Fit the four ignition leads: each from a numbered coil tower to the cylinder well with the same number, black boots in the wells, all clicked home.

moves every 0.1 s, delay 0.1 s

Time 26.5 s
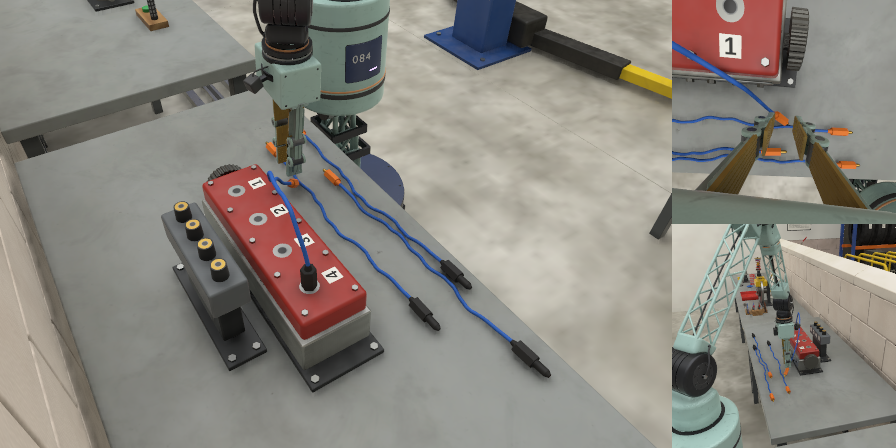C544 R474674478495600502449496586036e486483525

R501500500502482503500
R500499501502482503500
R500500501502481503500
R501500500502481503500
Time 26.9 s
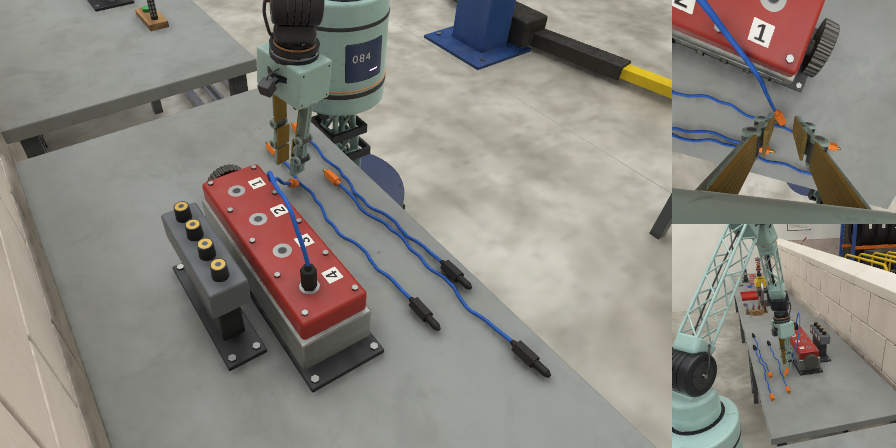C544 R474674478490600502427491568036e489482524

R502500500502482503500
R501500501502482503500
R500500501502482503500
R500500501502481502500
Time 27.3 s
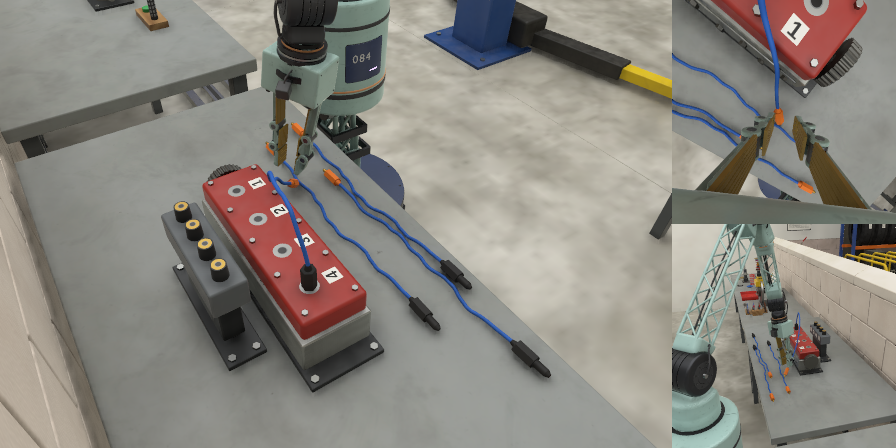C544 R475674478486599502411486544036e492482524

R501500501503481502500
R501500500503482503500
R502500499503482503500
R502499500503482503500
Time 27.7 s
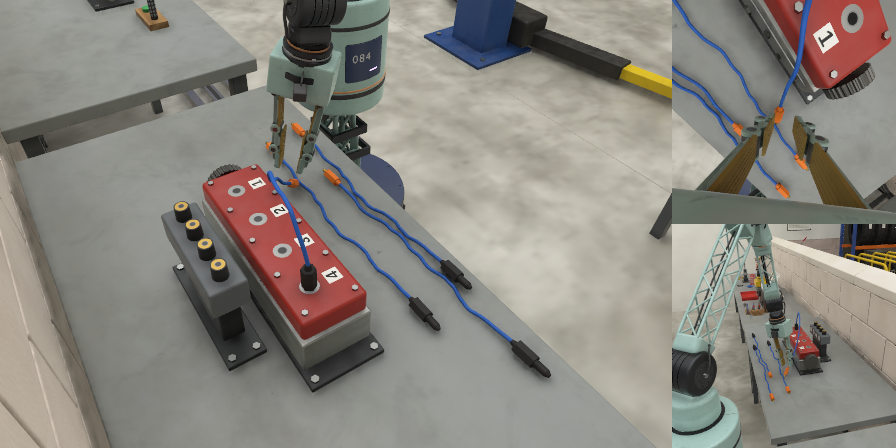C544 R475675478482598501403482516036e494482524

R501499500503482503500
R501500500503482503500
R501500500503481503500
R501500500503481503500
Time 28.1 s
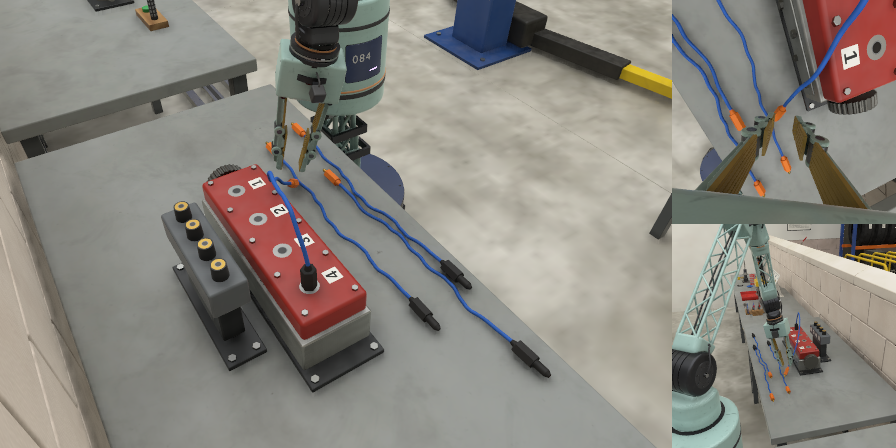C544 R476674479478598500403478487036e497482523

R501500500503482503500
R501500499504482503500
R501500499504482503500
R501500500504482503500
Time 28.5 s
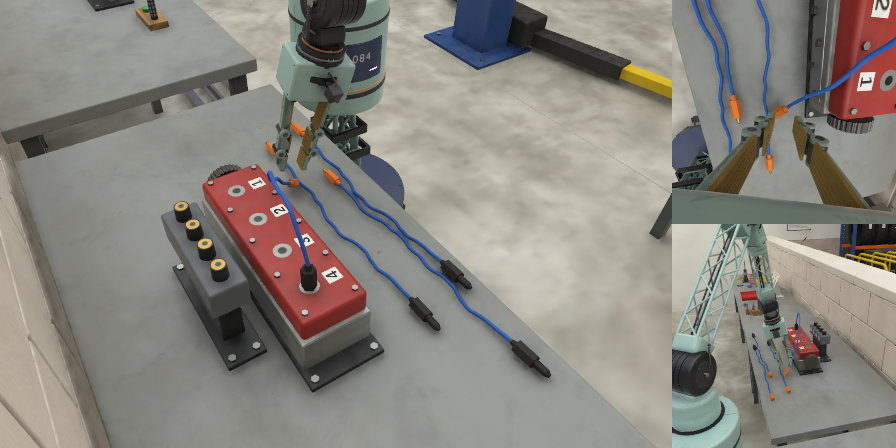C544 R476674478474597498412476459036e499483523

R501499500504482503500
R501499500504482503500
R501500500505483503500
R501500500505483503500
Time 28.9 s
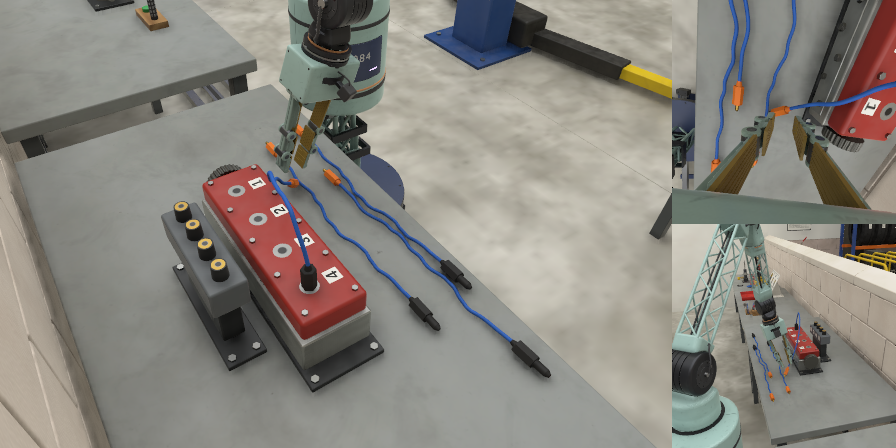C544 R477674479471596497428476435036e502483523

R501500500505482503500
R501500501505482504500
R501500500505482504500
R501500500505482503500
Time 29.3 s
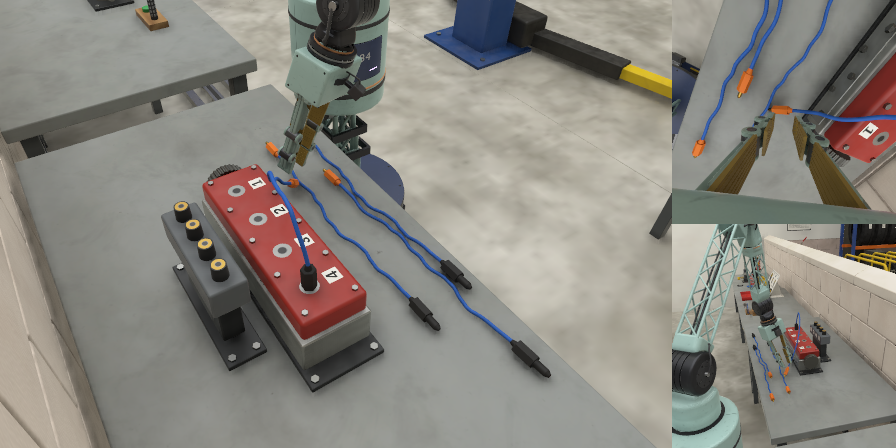C544 R477674479467594496450479416036e504483522

R501499500505483503500
R501500500505483504500
R501500499506482504500
R501500499506482504500
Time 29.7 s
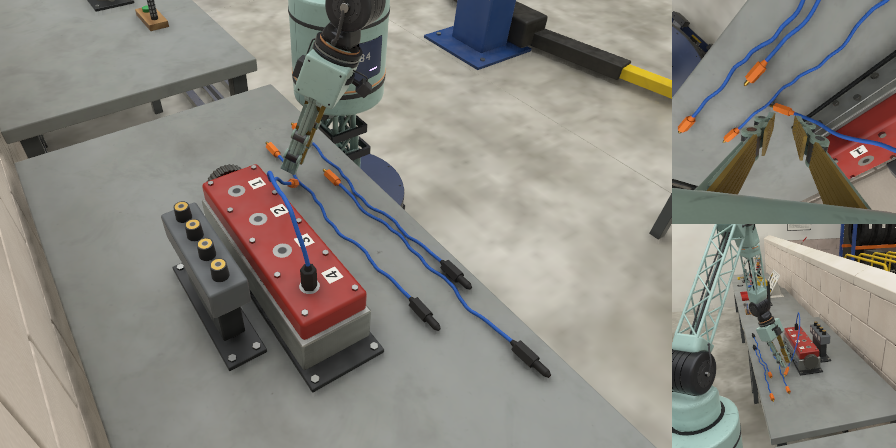C544 R477674479464593494476484404036e506484522

R501500500506483504500
R501500501506483504500
R501500501506483504500
R501500501506483504500
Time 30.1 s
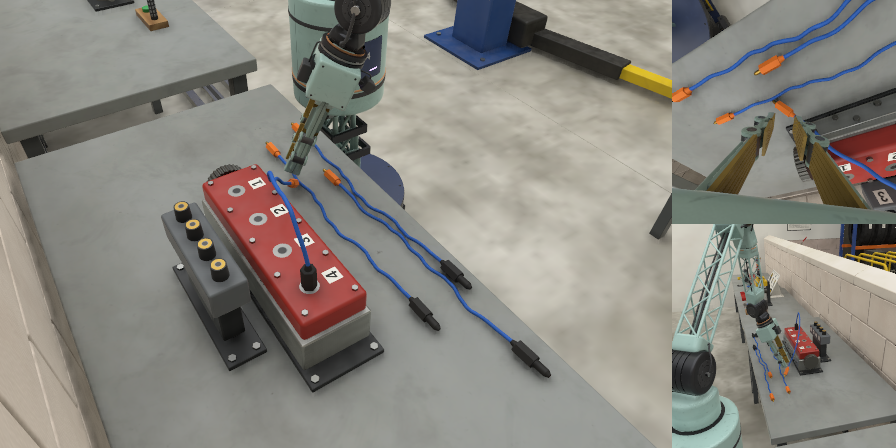C544 R478674479460591492503493400036e509484521

R501500501506483504500
R500500500506484504500
R501500500504490502500
hold
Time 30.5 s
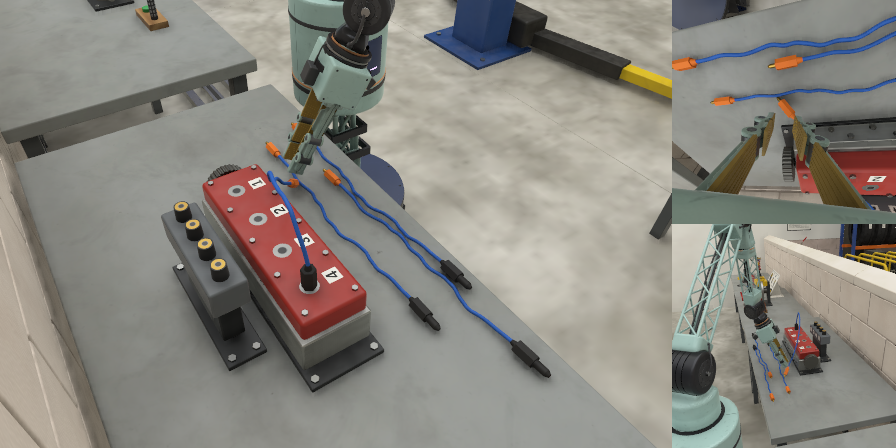C544 R478674479457590490528503404036e511485521

hold
R500500500503493502500
R500500500506486504500
R501500500507483505500
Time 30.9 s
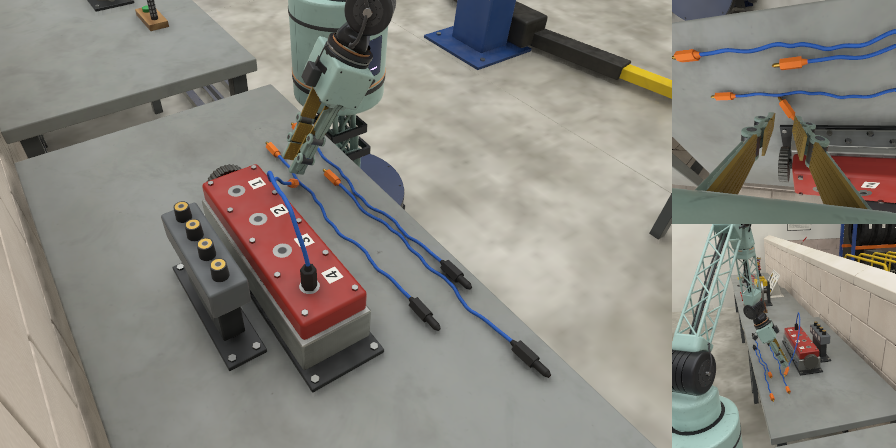C544 R478674479457590490533505406036e512485521

R500500500507483505500
R501500500507483504500
R501501500508483504500
R501501500508484505500
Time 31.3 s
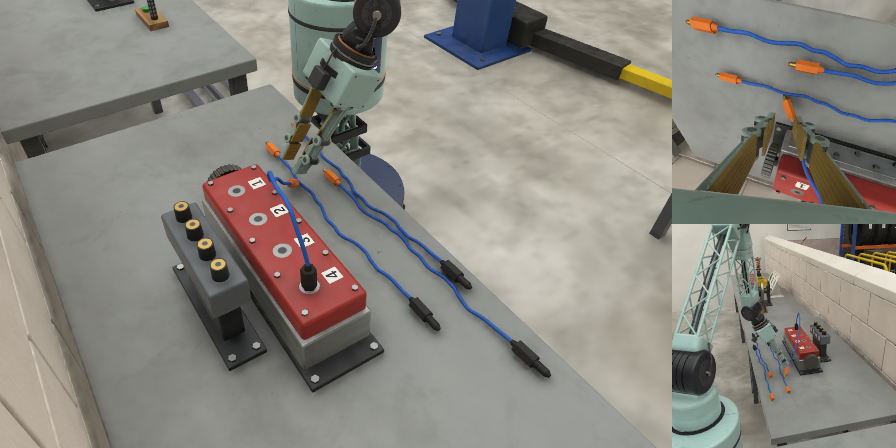C544 R478674479454588488555518419036e514486520

R501500500508484505500
R501499501508484505500
R501499501507484505500
R501500500508484505500
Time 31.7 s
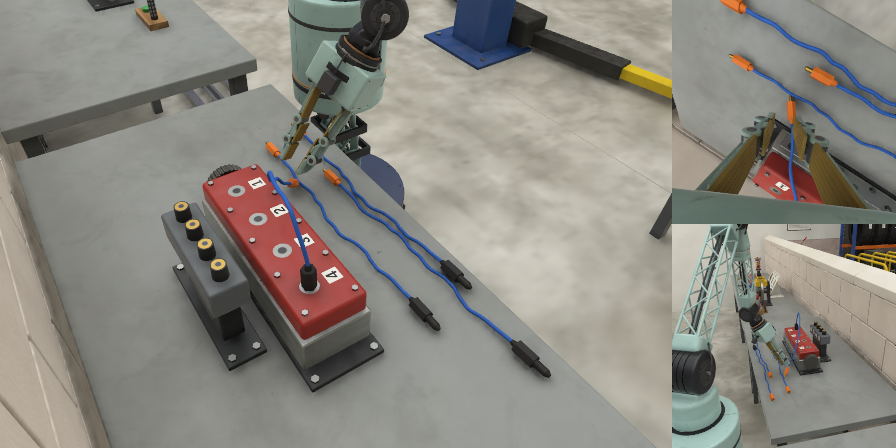C544 R479674479451586486573533441036e517487519

R501499500508484505500
R501500499508484505500
R501500500508484505500
R501500500509484505500
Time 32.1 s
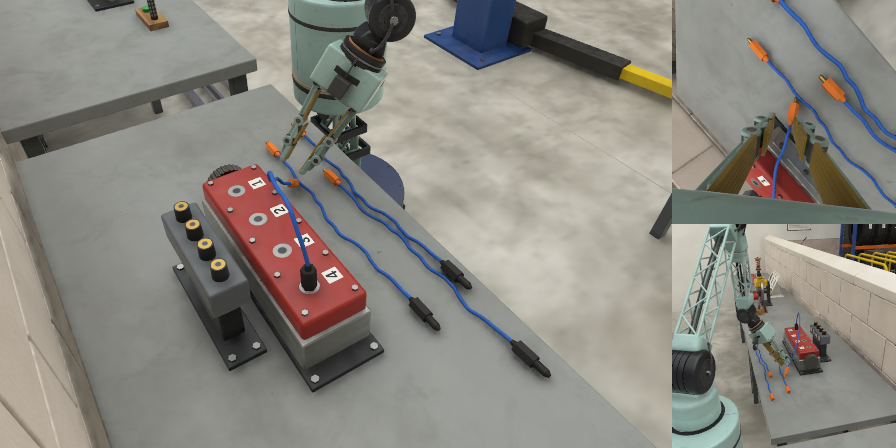C544 R479674479448584484582545465036e519488519

R501500500509484505500
R501500500509484506500
R501500500509484506500
R501500500509485506500
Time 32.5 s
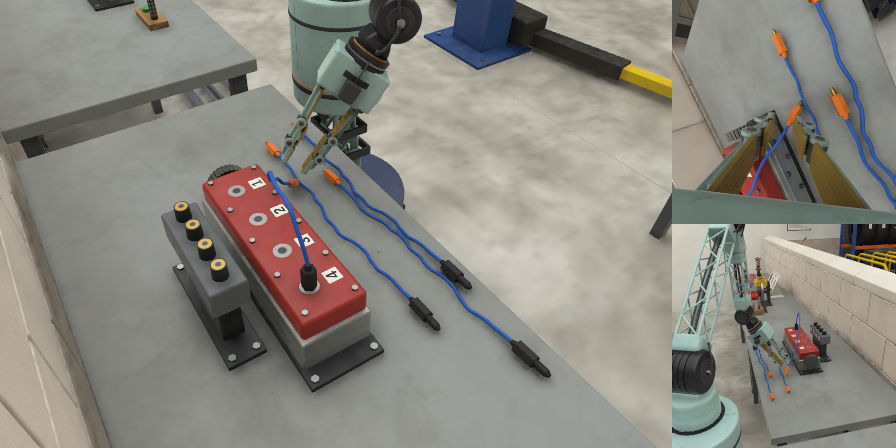C544 R480674479445582482584555494036e522489518

R501500501509485505500
R501500501509484505500
R501499501509485506500
R501500500509485506500
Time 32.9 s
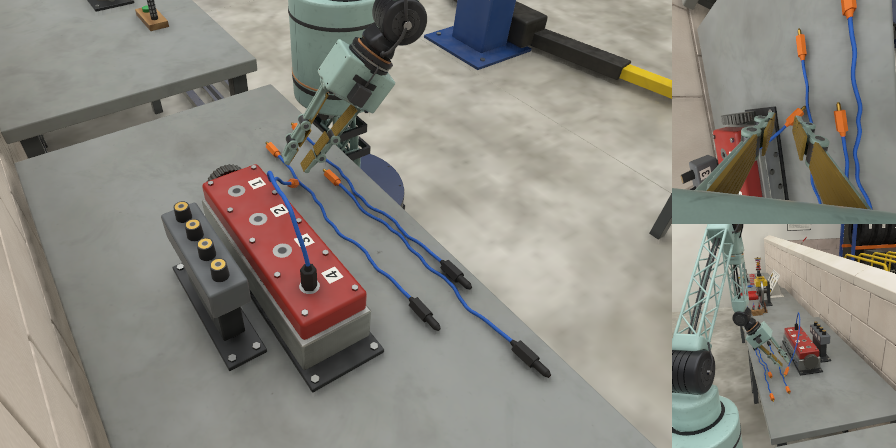C544 R480674480443580480577560521036e524490517

R502500500509485506500
R501499501509485506500
R501499501510485506500
R500500500510485506500
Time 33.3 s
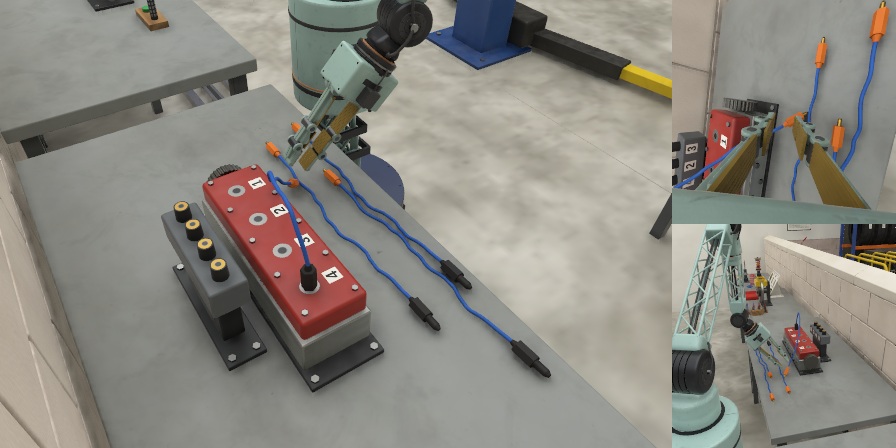C544 R480674480441578478564562547036e527491516

R501501500510486507500
R501500500510486507500
R501500500510486507500
R501500500510486506500
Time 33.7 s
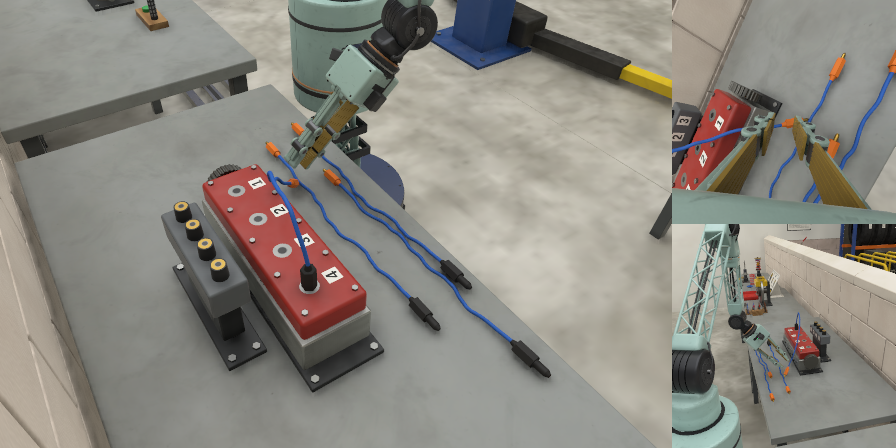C544 R481674480438575476544558568036e529493515

R502500500510485506500
R501500500510485507500
R501500500510486507500
R501500500511486507500
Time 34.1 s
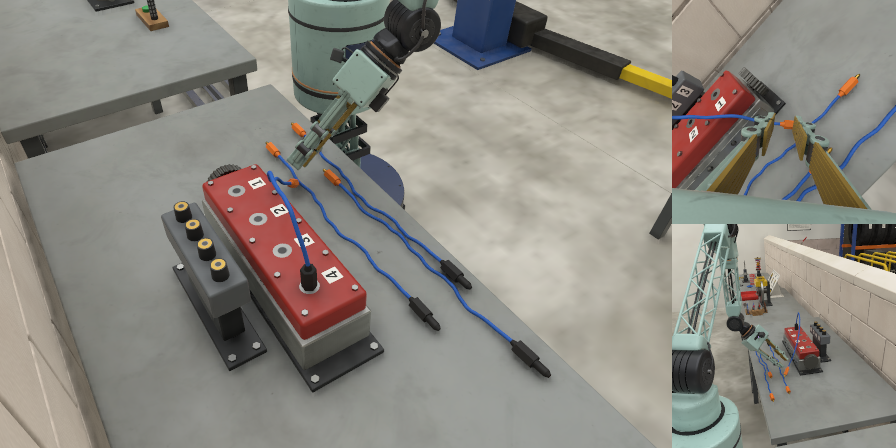C544 R481674480437573474522549584036e532495515

R501500500510487507500
R503500500509489506500
R505500500507491505500
R504499501504495503500
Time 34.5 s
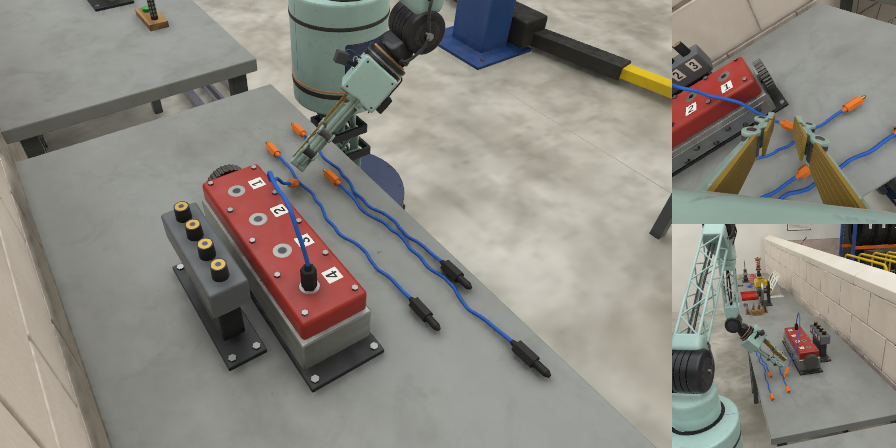C544 R482673480435571472501537593036e534496514

hold
hold
hold
R500500499495506497500
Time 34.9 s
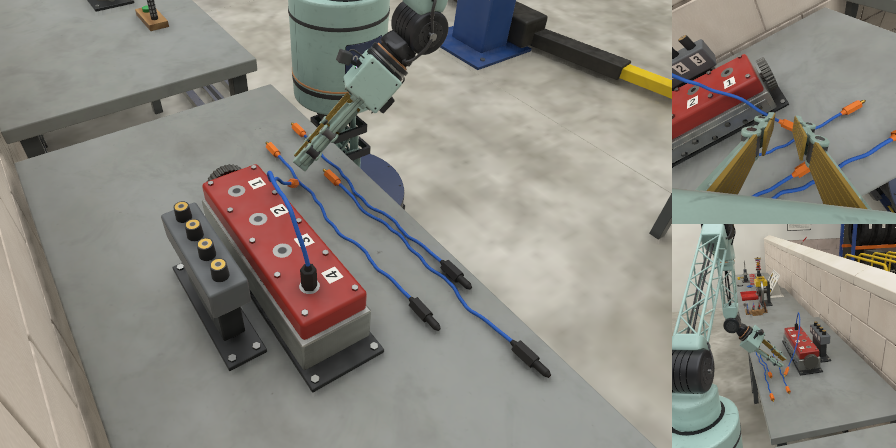C544 R483673480434570472497535594036e536497514

R499500499491512494500
R499500500490514492500
R499500500490514492500
R499500500490514493500
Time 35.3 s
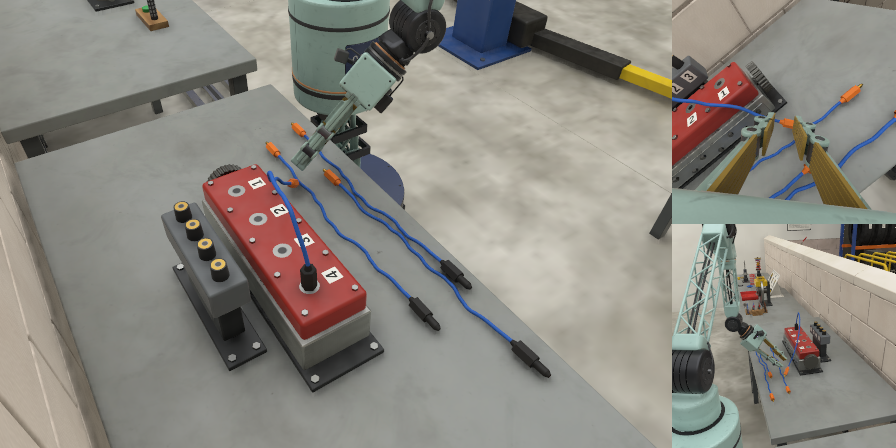C544 R483673480436572474513544589036e534495514

R499500500491514493500
R499500500491514493500
R498499500491515493500
R498500499491515493500
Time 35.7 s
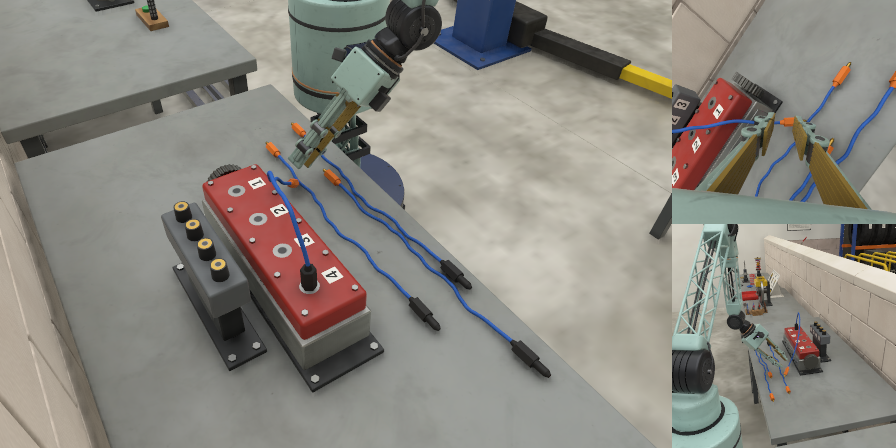C544 R482673480439575477540555574036e531493516

R499500500491514493500
R499500500491514493500
R499500500491515493500
R499501499491515494500
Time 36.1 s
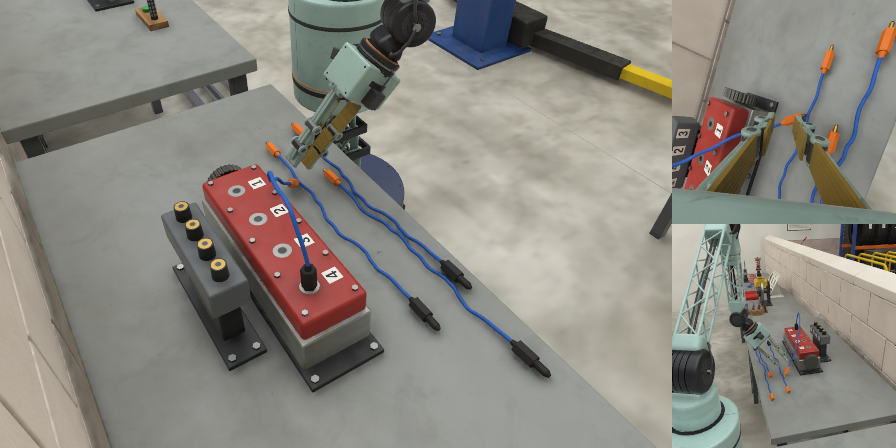C544 R482673480442579480560559554036e528491517

R499500499491515494500
R499500500492515494500
R499500500492515494500
R499500499492516494500
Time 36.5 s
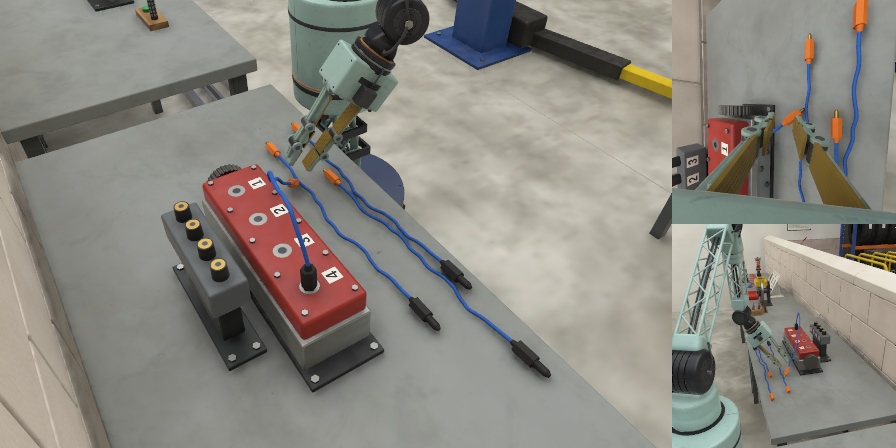C544 R481674480444581483576558530036e525490518

R499500500492516494500
R499500500492515494500
R499500500492515494500
R499500500492516494500
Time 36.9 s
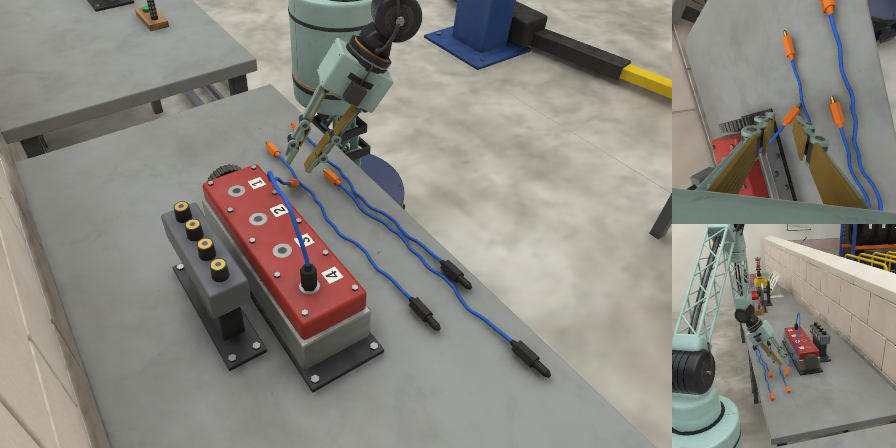C544 R481674479448584485585553504036e521488519

R499500499493516495500
R499500499493516495500
R498500500493516495500
R498499500493516495500
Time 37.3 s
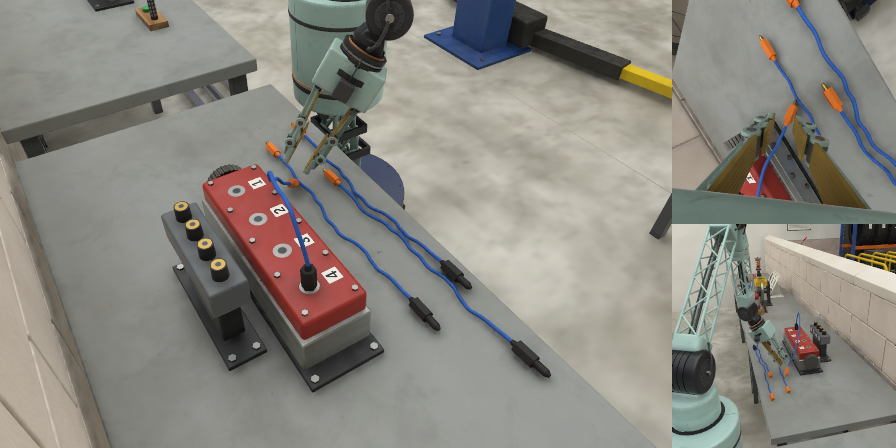C544 R481674479451586488586545476036e518487520

R499500500493517495500
R499500500493517495500
R499500500493516495500
R499500501494516495500
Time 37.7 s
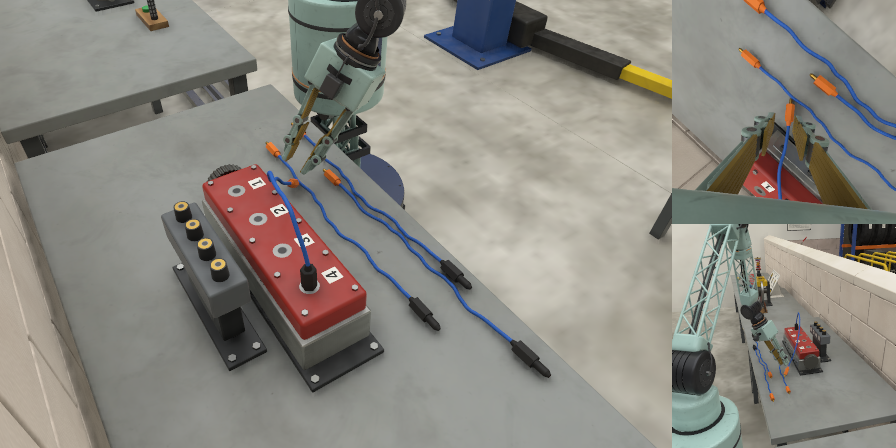C544 R480674479455589491579535450036e515486520

R499500500494517495500
R499500500494517496500
R499500500494517496500
R499500499494517496500
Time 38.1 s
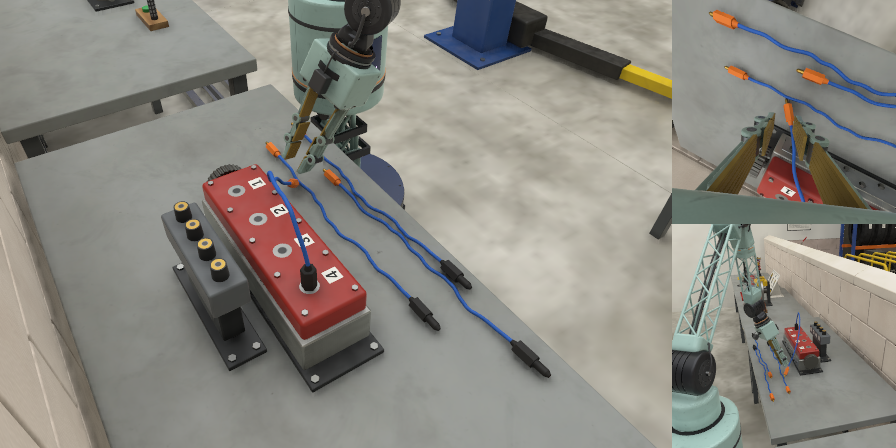C544 R480674479459591493565525428036e512485521

R499499500494517495500
R499499500495517495500
R499499500495517496500
R499501500495517496500
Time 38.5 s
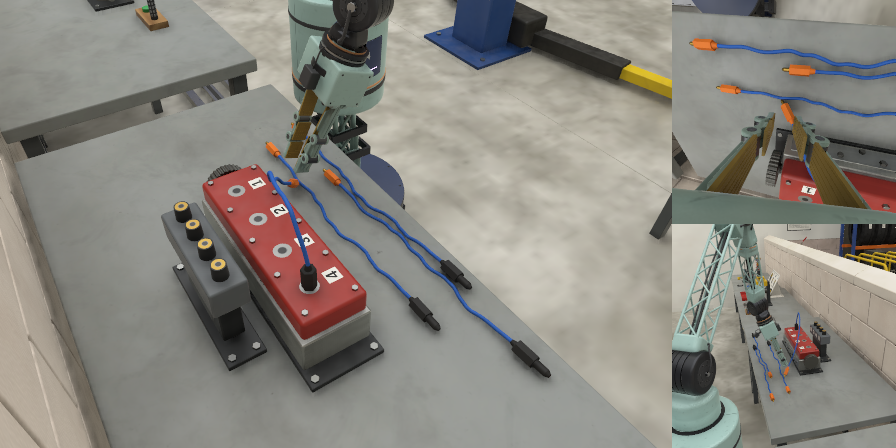C544 R479673479463593496545514412036e509484522

R499500501495517496500
R499500500495517496500
R499500499496518497500
R499500499496518497500
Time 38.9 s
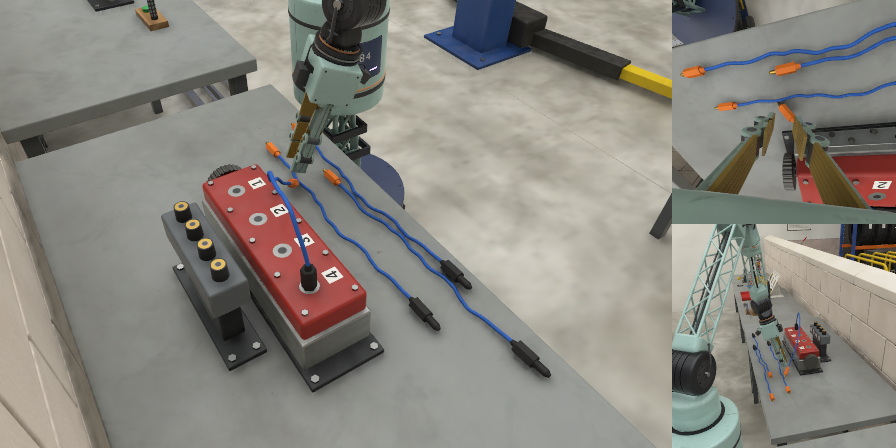C544 R479673479467595498520505402036e506483523

R499500499496517496500
R499500500496517496500
R499500499496518497500
R499500499497518497500
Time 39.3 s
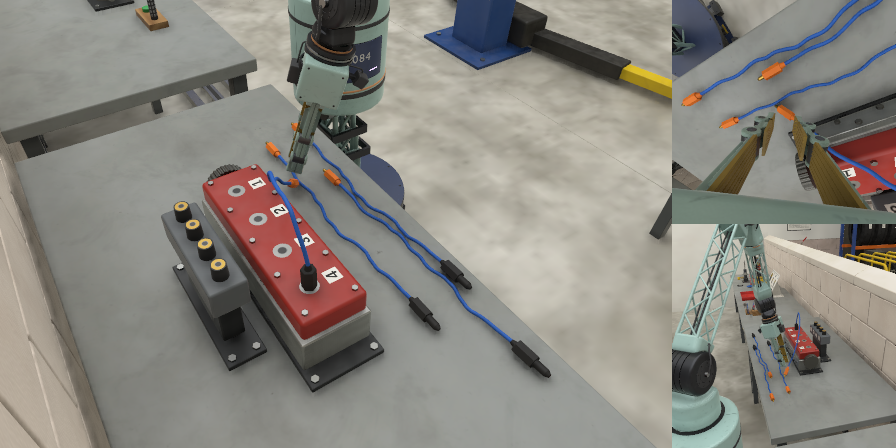C544 R479673479471596500497499400036e503483523

R499500500497518497500
R498500500497518497500
R499500500497518497500
R498500500497518497500
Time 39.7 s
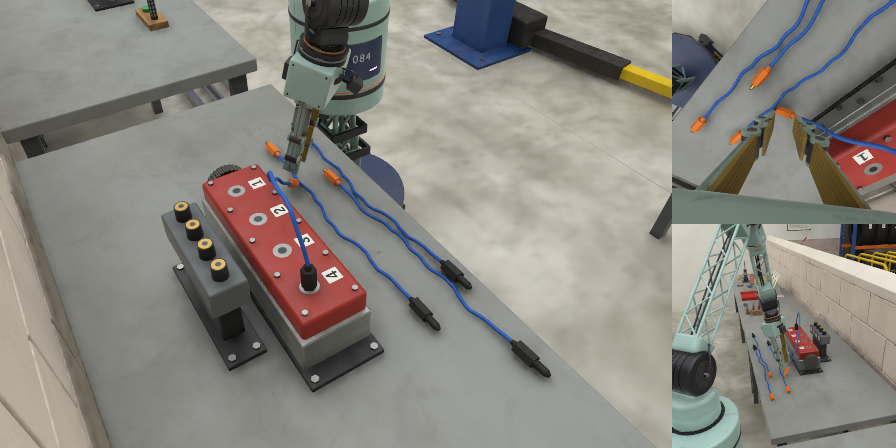C544 R478673478476597503465494406036e500483523

R499500500497518497500
R499500500498518497500
R499500500498518497500
R499500499498518497500
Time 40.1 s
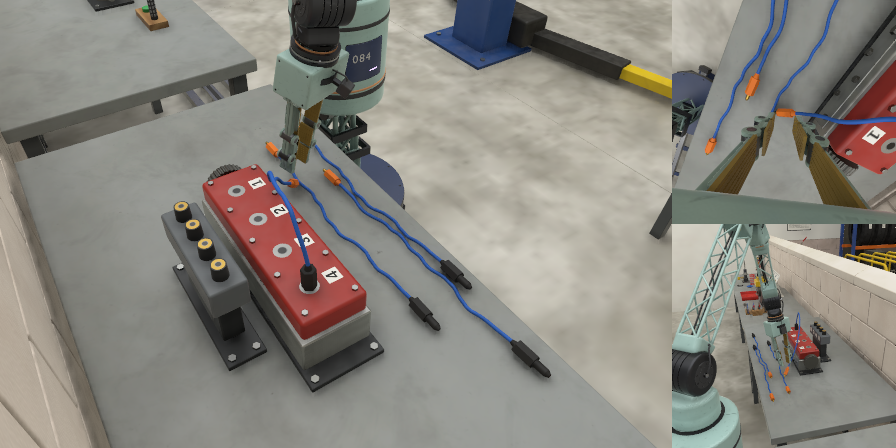C544 R478673478481598505441493420036e497483523

R499500499498518497500
R499500500498518497500
R499500500499518498500
R499500500499518498500
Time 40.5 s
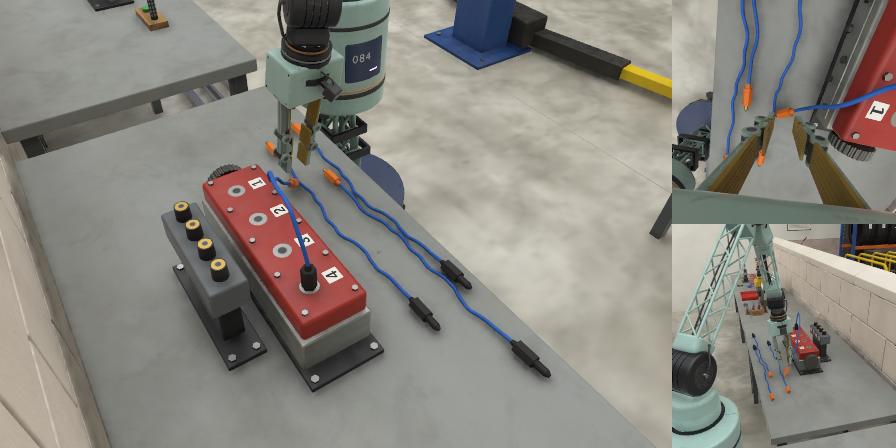C544 R477673478486599506423493437036e494483523

R499501500499518498500
R499500500499519498500
R499499499500519497500
R498500499500518497500
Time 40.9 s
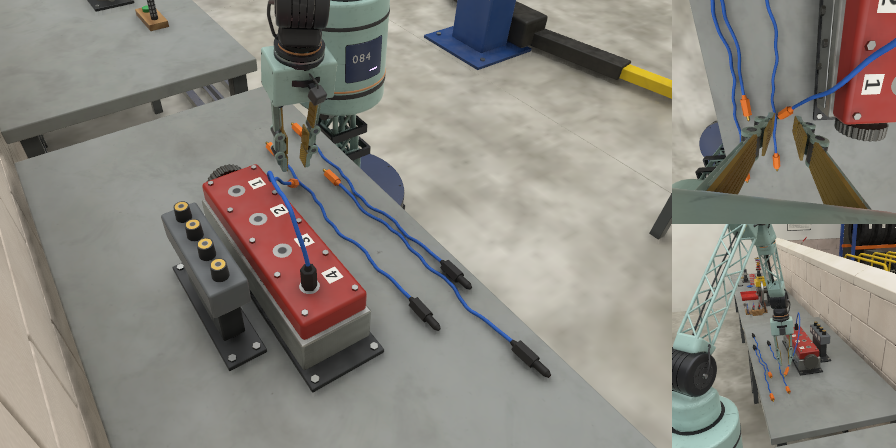C544 R477673478491599508408494462036e491483523

R498500499500518498500
R499500500500518498500
R499500500501518498500
R499500499501518498500
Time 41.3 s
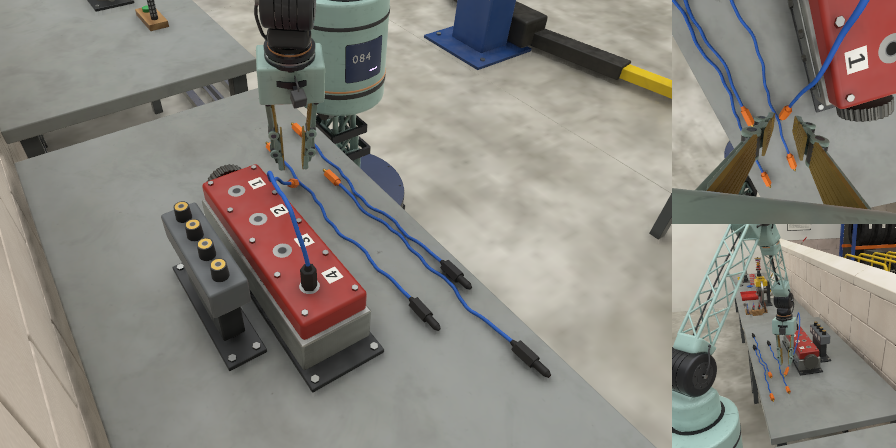C544 R476673478497599510400498493036e487484523

R500499499501518498500
R498499500501516499500
R496500499501512499500
R496500499500506499500
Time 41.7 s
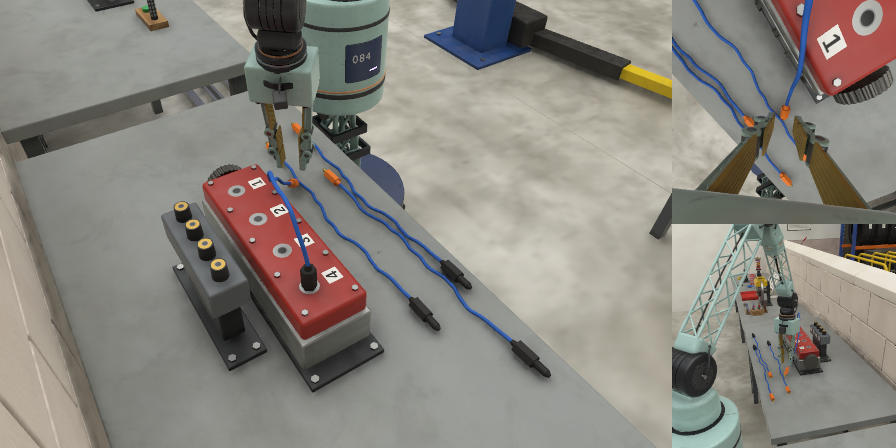C544 R475673477502599512402499518036e484485523

hold
hold
R501501500500500500500
R500500500500502500500
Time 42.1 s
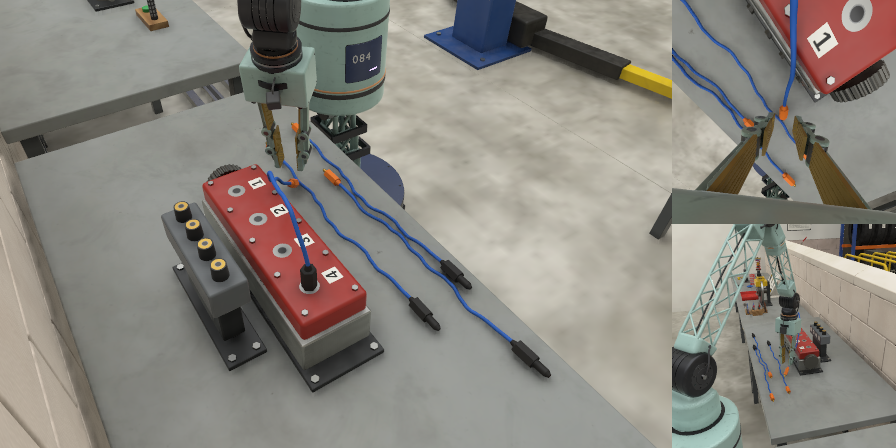C544 R475673477503599512402500521036e483485523

R500500500499508500500
R500500500498515500500
R500500501498518499500
R500500501498518499500
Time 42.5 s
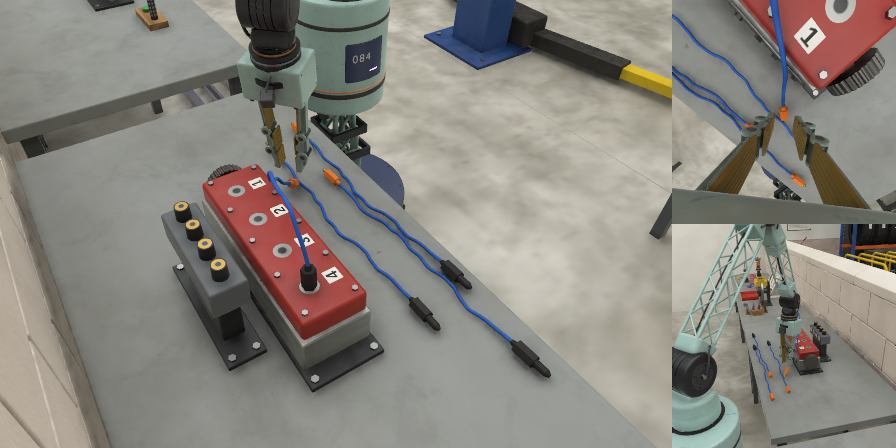C544 R475673477505599510407501537036e482484523

R499501500498518498500
R499501500498519498500
R499500500498519498500
R500500500499518498500
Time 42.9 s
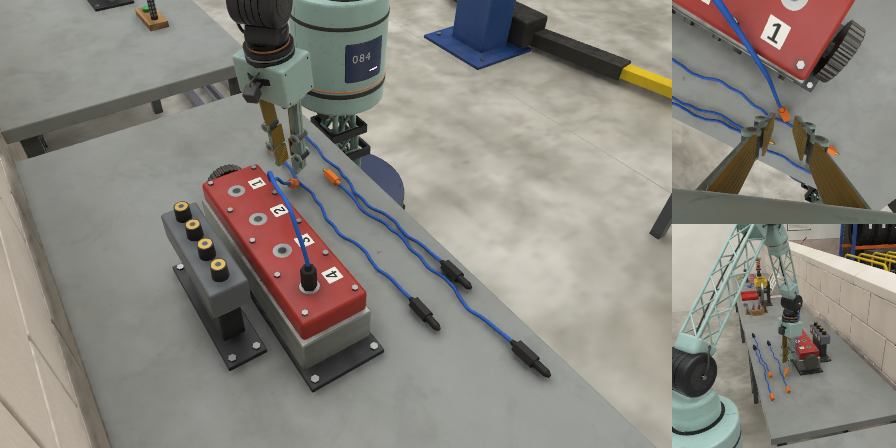C544 R474673477509599505421504561036e479484525

R500500500499518498500
R499501500499518498500
R499500500499518497500
R499500500499518497500
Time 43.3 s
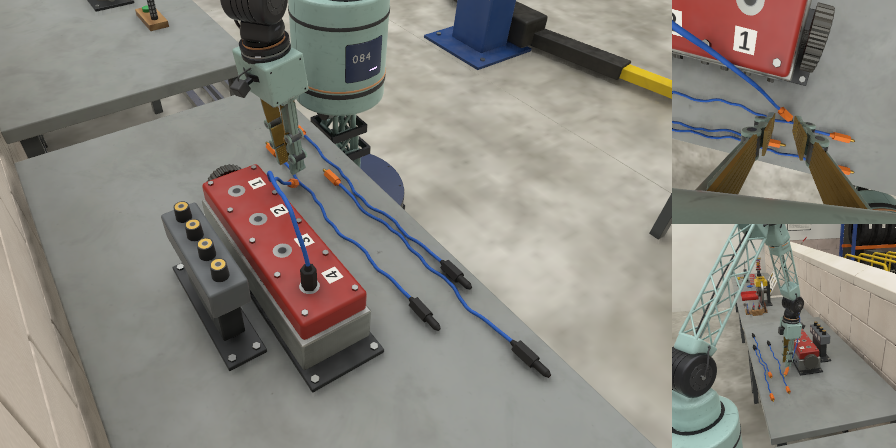C544 R474673477512599501441507581036e477483526

R500500501500518497500
R500500501500519497500
R499501500500519497500
R500500501500518496500
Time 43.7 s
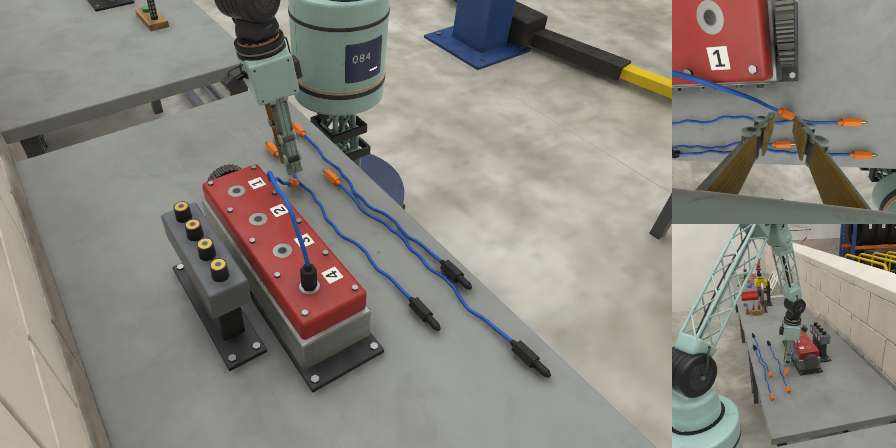C544 R474673478516599496467509594036e474482527

R501500501500518496500
R500500501500518496500
R500500500500518496500
R499500500500518496500
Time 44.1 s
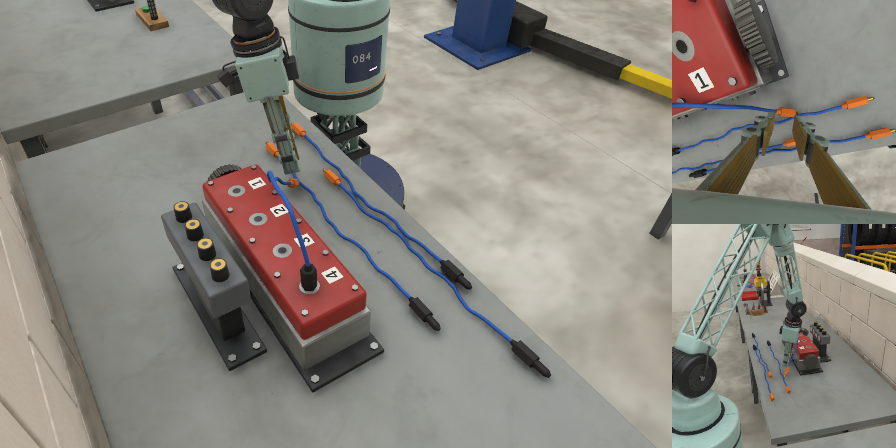C544 R474673478519598492492509599036e472482529

R500500501501518495500
R500500501501517495500
R500500500501517495500
R500500500501518495500
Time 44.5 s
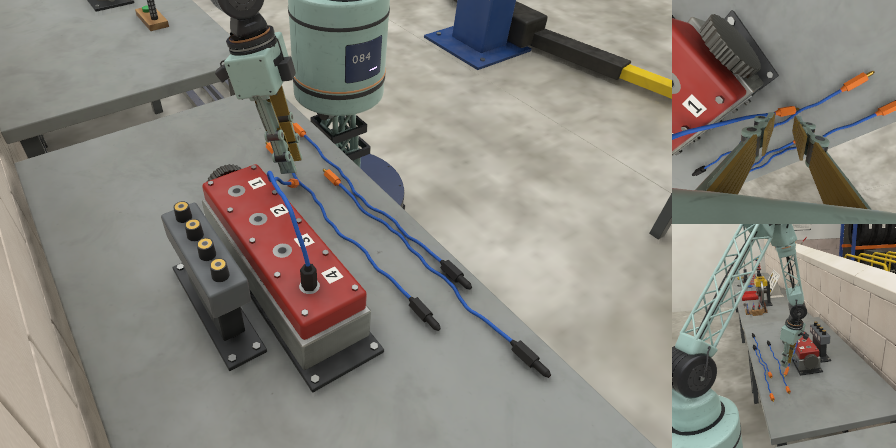C544 R474674478523596487523507597036e469482530

R499501500501518495500
R499501500501518496500
R500500500501518496500
R500500500502518495500
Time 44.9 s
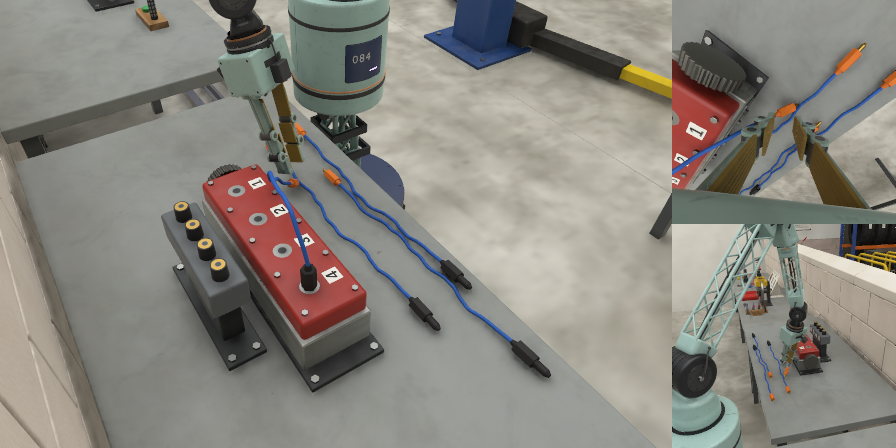C544 R474674478525595482550503587036e467482530

R500500500502517495500
R500500501501517495500
R500500501501518495500
R499500500502518495500
